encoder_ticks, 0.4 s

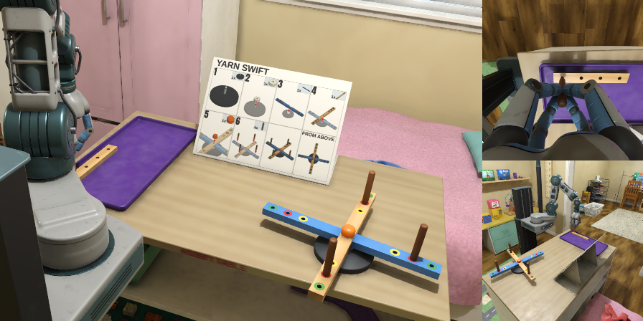R joints -49 22 2 135 0 43 73, 406 246 113, 0 0 -100, 70 -72 0, 10, tips 0 -15 156, 13 0 157, 0 15 157, -16 0 157. Torso joints 584. Base. Camera -529 -485 773, 82 24 -51, 32 -95 7
1490,2299,2073,3586,2048,2534,2877,10,0,-15,156,13,0,157,0,15,157,-16,0,157,584,0,0,2048

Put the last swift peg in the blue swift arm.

1522,2317,2029,3600,2048,2564,2854,0,0,-5,151,-4,0,147,0,-1,148,2,0,147,585,0,0,2048
